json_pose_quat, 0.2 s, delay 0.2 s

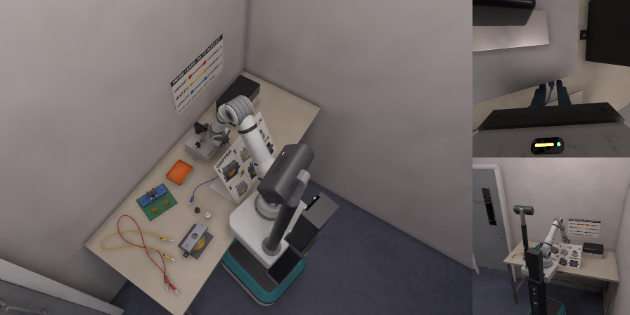R 532 -139 64, 12 -41 -90, 17 -89 43, 21. Base. Camera -223 582 1592, 35 -38 -85, -70 -71 3
{"arm": {"position": [0.532, -0.139, 0.064], "rotation": [0.216, 0.971, 0.098, 0.040], "gripper": 0.021}, "base": [0.000, 0.000, 0.000]}

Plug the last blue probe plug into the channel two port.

{"arm": {"position": [0.521, -0.146, 0.128], "rotation": [0.205, 0.970, -0.132, -0.009], "gripper": 0.026}}
